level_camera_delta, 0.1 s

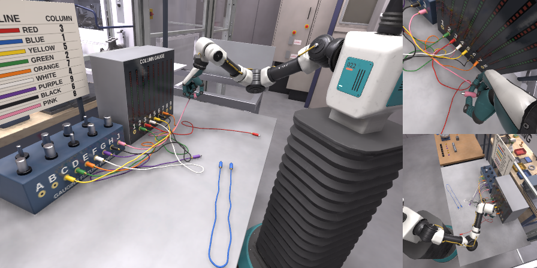R 2 361 992, 36 92 -12, -90 38 22, 3, tips 17 34 106, 19 58 108, 7 45 62, -10 42 56, -22 42 51. Base. Camera 515, 4 48 87, 100 -8 0

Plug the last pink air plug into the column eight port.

R489502508501520505497t501505498i501496498m500500500r500500500l501499501 B500500500
